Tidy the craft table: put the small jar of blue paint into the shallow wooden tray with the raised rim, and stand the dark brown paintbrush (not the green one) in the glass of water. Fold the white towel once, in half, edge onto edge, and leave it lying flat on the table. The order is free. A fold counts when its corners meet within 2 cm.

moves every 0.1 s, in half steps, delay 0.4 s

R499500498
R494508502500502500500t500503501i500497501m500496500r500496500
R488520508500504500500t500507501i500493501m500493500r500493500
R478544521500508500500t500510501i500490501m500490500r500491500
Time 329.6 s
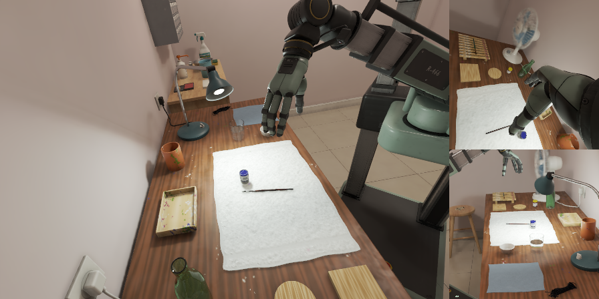C535 R531566365500600500436500423096t515488623i521606624m504606625r487607622e567527392

R464568531501510502500t500506500i500495500m500495500r500495500
R451592542499514503500t500505500i500496500m500495500r500495500
R440610553499518503500t500505501i500497500m500498500r500496500
R434620561499520503500t500517501i500491501m500494500
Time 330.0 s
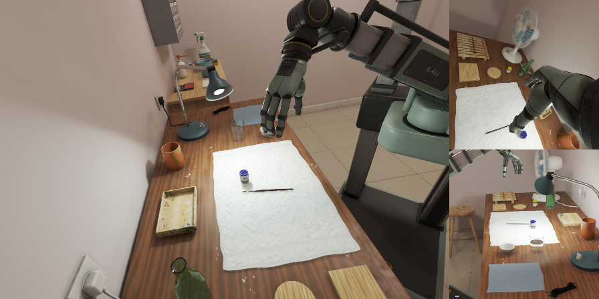C535 R529569367500600500435500424088t515495624i521598626m504599625r488599622e567529392

R432624566501520502500t500501500i500501500m500499500r500499500
R431622569503518501500t500507500i500496500m500497500
R430620571503518501500t500492499i500503499m500501500
R431614571502516499500
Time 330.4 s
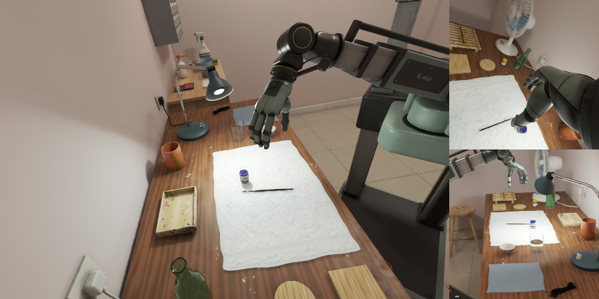C535 R521585374499600499428499430073t515505625i521592626m504594625r488594622e562543398

R436604565502514499500
R447584555502512499500
R459562542502508499500
R475538526
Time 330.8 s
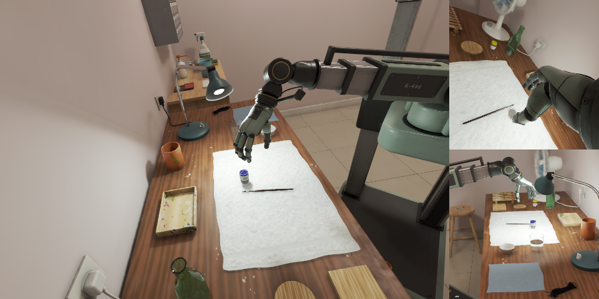C535 R510605386499600500422499438074t515503625i521592625m504593625r488594622e554558405

hold
R495506504
hold
hold
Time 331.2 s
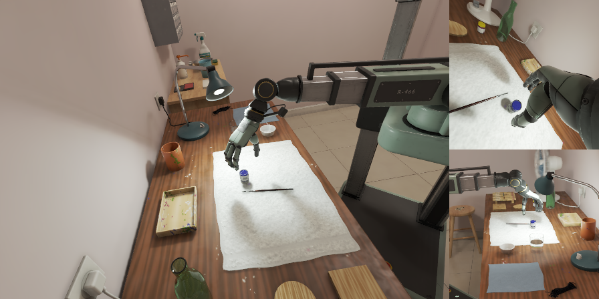C535 R502617394500600500419500442077t515501624i521593625m504593625r488594622e547568411

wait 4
R499498496
hold
hold
hold
R499502498t500501500i500499500
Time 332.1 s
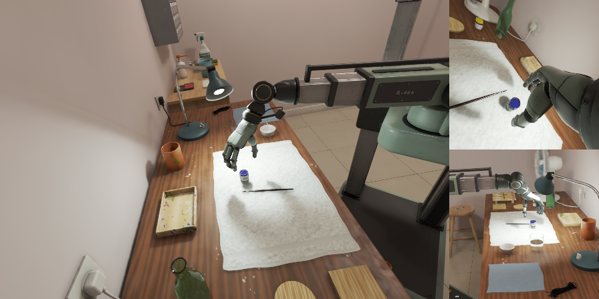C535 R502618394500600500419500442077t515501624i521593625m504593625r488594622e547568411

R498512494t500504500i500495500m500496500r500496500
R494528489t500507500i500492500m500493500r500493500
R492552488t500510500i500490500m500490500r500490500
R490570489t500511500i500490500m500489500r500490500
R493570492t500511500i500489500m500489500r500489500
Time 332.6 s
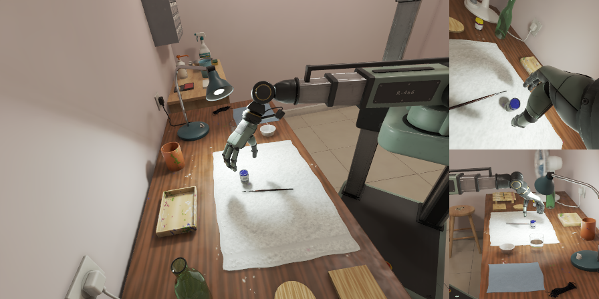C535 R502618394500600500419500442077t515501624i521592625m504593625r488594622e547569411

R496558495t500510500i500489500m500489500r500489500
R499534496t500510500i500489500m500490500r500489500
Rt500509500i500490500m500490500r500490500
Rt500509500i500495500m500495500r500495500
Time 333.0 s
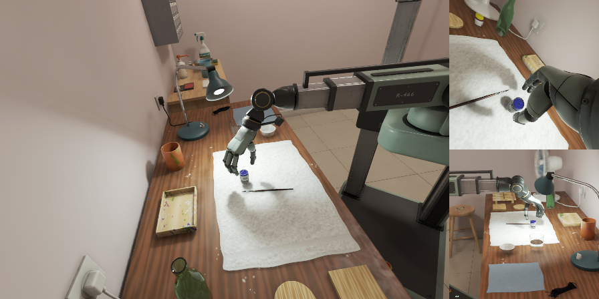C535 R500626392500600500419500442052t515513624i521580625m504581625r488582622e545576409

R500500500t500503500i500497500m500495500r500496500
Rt500502499m500499499r500495500
Rt500507498i500495499m500497499r500495500
Rt501514496i500493498m500497498
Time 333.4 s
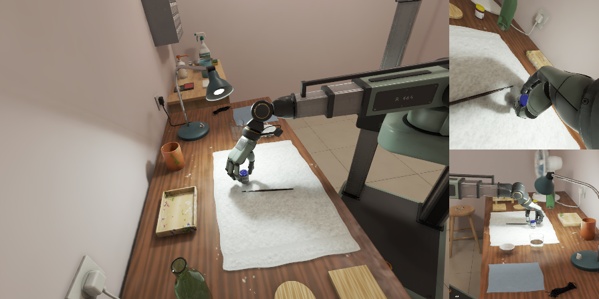C535 R500632392500600500419500442028t515524625i521566625m504568626r488568622e545580409

hold
Rt501514497i499492498m500494499r500498500
Ri499491498
Rm500494498
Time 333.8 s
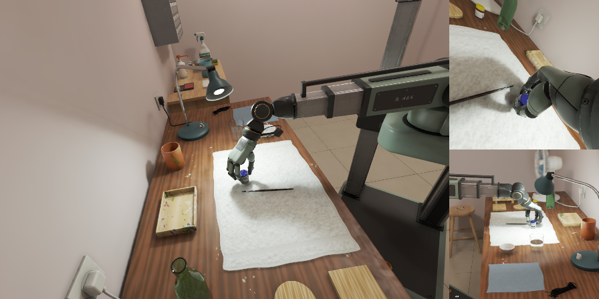C535 R500632392500600500419500442026t515525624i521565625m504567625r488563622e545580409

hold
hold
R499482498
R497460497
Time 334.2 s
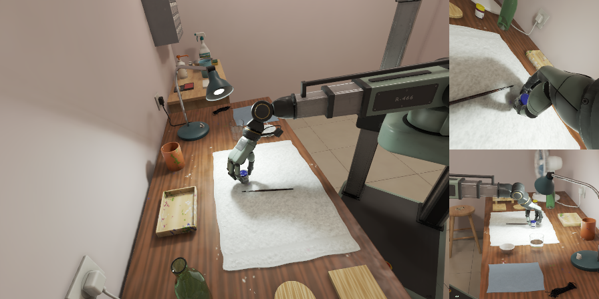C535 R500632392500600500419500442025t515526624i521565625m504567626r488561622e545580409

R478432486501502502500
R453420474503502501500
R411436453506502504500
R380466436508502504500
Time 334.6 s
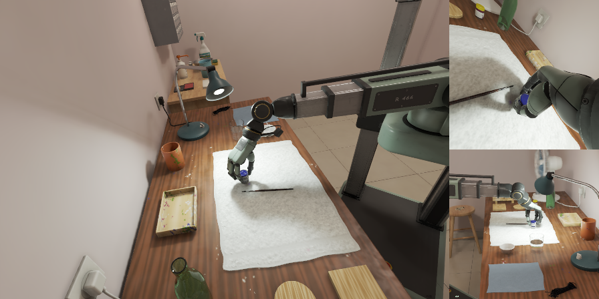C535 R500631392500600500419500442025t515526624i521565626m503566625r488560622e545578409

R357494425506500504500
R350504421
R346506422
R348506422497500499500
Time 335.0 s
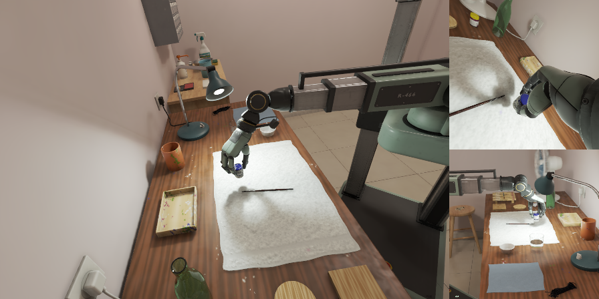C535 R492620388499600502418500443025t515526624i521565626m503566625r488560622e535570403

R354506428495500498500
R367506434492500496500
R395504448
R425502461495498498500
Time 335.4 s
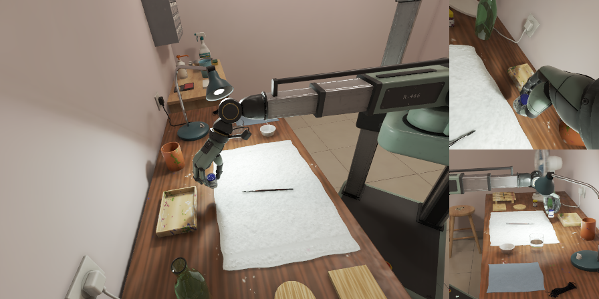C535 R468620375498600504418500443025t515526624i521565626m503566625r488560622e511570392

R458500477
R480500490
hold
hold
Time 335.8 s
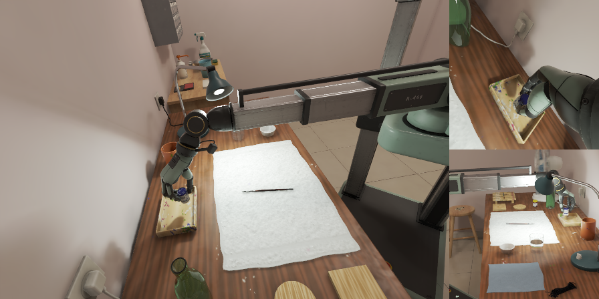C535 R447622365500600501418501443025t515526624i521565626m503566625r488560622e491571385

Rt500514497m501495499
hold
hold
R501508502
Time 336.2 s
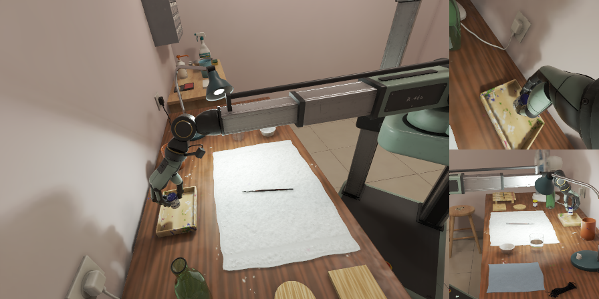C535 R443622363500600500419500442025t515526624i521565626m503566625r488560622e488572385

R501520502
R499536504
R498544505t500512497i500492498
R498544505
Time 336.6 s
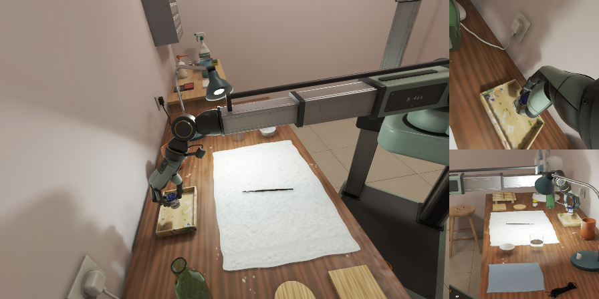C535 R443622363500600500418500442025t515526624i521565626m504567626r488560622e488572385

R498538505
R499524503t501512497i499493498
hold
hold
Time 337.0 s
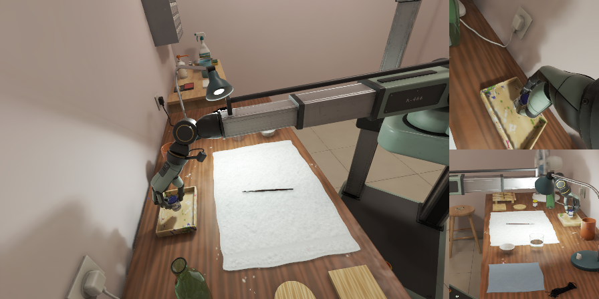C535 R443628364500600500418500442025t515526624i521565626m504567626r488560622e488577385

hold
R500500500500502500500t501509498i500494499m500496499
Rt500503499i500498499m500499499
Rt500499500i500501500m500501500
